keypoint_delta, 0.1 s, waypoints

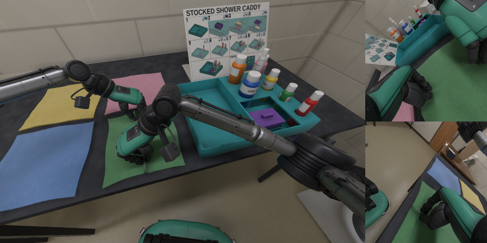R -132 370 164, -1 100 0, -97 -1 -25, 1, tips 15 30 124, 21 46 124, 7 46 125, -12 47 122, -27 49 110. L -173 368 334, 1 100 0, -97 1 -25, 0, tips 15 -32 124, 22 -46 124, 4 -46 124, -13 -47 122, -27 -49 109. Base. Head 6 37. Camera 387, -2 77 64, 100 2 0

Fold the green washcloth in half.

R500498500496500498504500501t503531488i498484492m497492495r500502500l500501500 L502498500492500499500500502t504467486i497516492m500506497r500500500l500499500 B500501500 E495499
